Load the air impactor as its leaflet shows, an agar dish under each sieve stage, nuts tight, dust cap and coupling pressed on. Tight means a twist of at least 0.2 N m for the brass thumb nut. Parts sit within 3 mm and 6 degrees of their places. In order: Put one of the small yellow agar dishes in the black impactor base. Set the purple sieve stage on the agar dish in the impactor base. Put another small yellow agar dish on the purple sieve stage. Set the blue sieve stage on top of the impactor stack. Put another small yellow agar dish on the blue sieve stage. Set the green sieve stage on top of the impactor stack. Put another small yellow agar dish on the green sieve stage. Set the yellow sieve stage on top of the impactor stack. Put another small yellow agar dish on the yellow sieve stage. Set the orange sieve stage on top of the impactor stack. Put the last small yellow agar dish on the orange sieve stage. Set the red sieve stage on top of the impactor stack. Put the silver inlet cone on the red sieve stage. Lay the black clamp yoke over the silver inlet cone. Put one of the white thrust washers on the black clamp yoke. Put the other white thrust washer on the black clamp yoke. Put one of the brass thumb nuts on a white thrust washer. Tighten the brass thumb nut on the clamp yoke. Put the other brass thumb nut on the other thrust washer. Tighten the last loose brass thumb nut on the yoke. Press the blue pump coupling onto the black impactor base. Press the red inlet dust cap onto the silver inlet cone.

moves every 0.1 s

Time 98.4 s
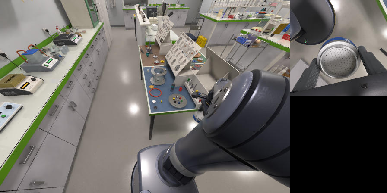C549 R580623322500600500524500597071e536523265 E494549

B500526500
B500521500
B500517500
B500511500
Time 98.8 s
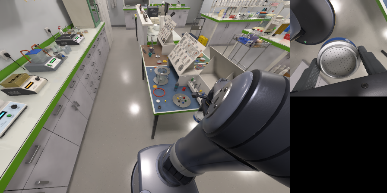C549 R580623322500600500524500597071e535523265 E494549

B500507500
hold
B501503496
B501507490
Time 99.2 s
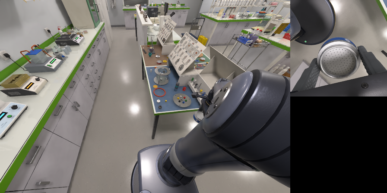C549 R580624322500600500524500597071e534523265 E494549

B500513484
B500518477
B501522470
B502526463
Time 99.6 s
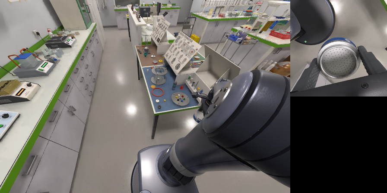C549 R580624322500600500524500597071e533523265 E494549

B502531458
B502535452
B503539447
B503543442
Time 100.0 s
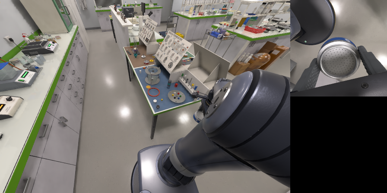C549 R580624322500600500524500597071e535523266 E494549

B504546437
B504550432
B505552429
B505555425
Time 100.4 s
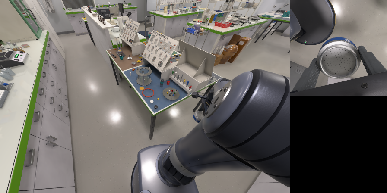C549 R580623322500600500524500597071e536523266 E494549

B505557423
B506560419
B506560418
B506562415
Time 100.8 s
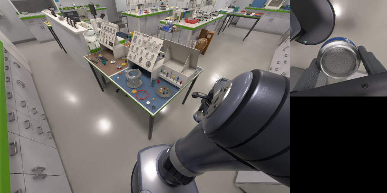C549 R580623322500600500524500597071e537523266 E494549

B506561416
B506561416
B506561416
B506561416
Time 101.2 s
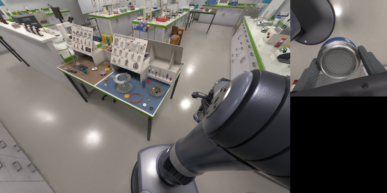C549 R580623322500600500524500597071e537523266 E494549

B506560419
B506560419
B506557423
B505555424
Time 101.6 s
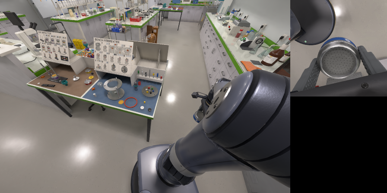C549 R580623322500600500524500597071e534523266 E494549

B505553428
B504550432
B504546437
B503542442
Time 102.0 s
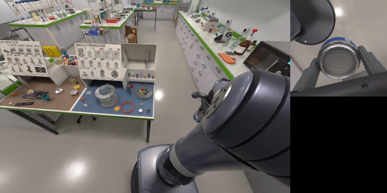C549 R580623322500600500524500597071e536523266 E494549

B503539447
B502535453
B502531458
B502526464
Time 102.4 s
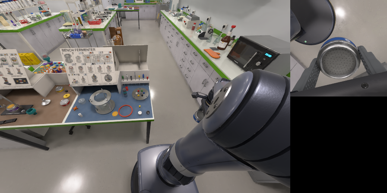C549 R580623322500600500524500597071e535523265 E494549

B501521470
B500517477
B500512484
B501507491
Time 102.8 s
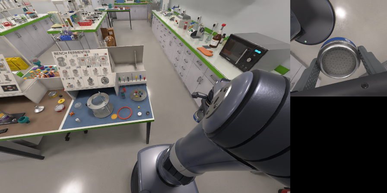C549 R580623322500600500524500597071e534523265 E494549

hold
hold
hold
hold
hold
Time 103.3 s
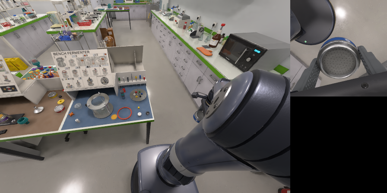C549 R580624322500600500524500597071e534523265 E494549

B500502500
B500506500
B501511500
B502517500
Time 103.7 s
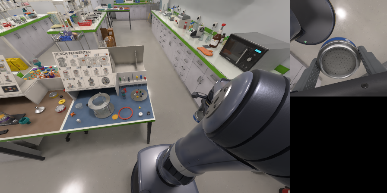C549 R580624322500600500524500597071e534523265 E494549

B502522501
B502528501
B502533501
B503537501
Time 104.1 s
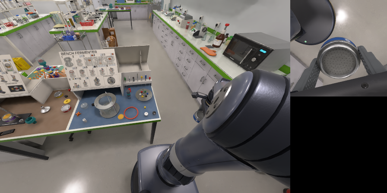C549 R580624322500600500524500597071e536523265 E494549

B504541501
B504546501
B504552501
B504555501
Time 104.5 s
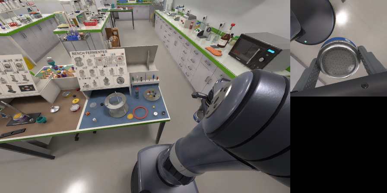C549 R580624322500600500524500597071e537523265 E494549

B504558501
B505561501
B505564501
B505566502
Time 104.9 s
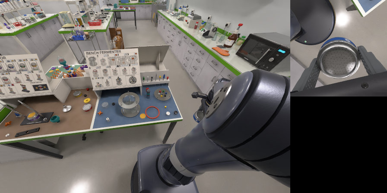C549 R580624322500600500524500597071e537523265 E494549

B505568502
B506572502
B506573501
B506574501
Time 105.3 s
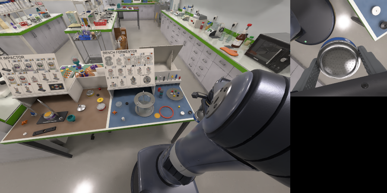C549 R580624322500600500524500597071e538523265 E494549

B505573502
B505573502
B506574502
B506574502
